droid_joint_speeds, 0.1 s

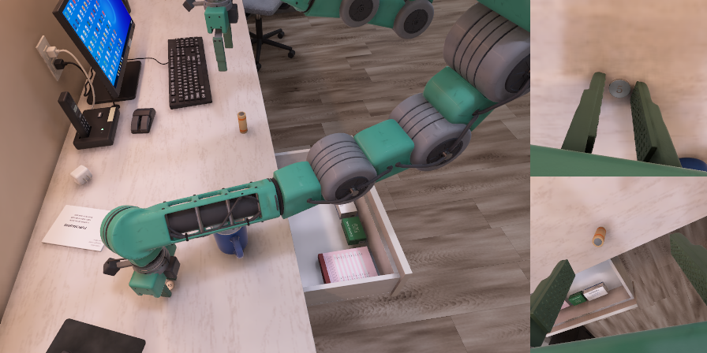R joints -15 2 93 23 106 164 120, 496 -105 406, 0 0 -100, 0 -100 0, 104. L joints 21 27 36 30 142 114 118, 573 455 172, 0 0 -100, -6 -100 0, 28. Torso joints 219. Base. Camera 303 726 899, 8 -63 -77, -100 -7 -5

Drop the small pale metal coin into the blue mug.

[0.00, 0.00, 0.00, 0.00, 0.00, 0.00, 0.00, 0.00, -0.01, -0.01, 0.03, 0.00, -0.02, 0.03, -0.01, 1.00, 0.000, 0.000, 0.000, 0.00]
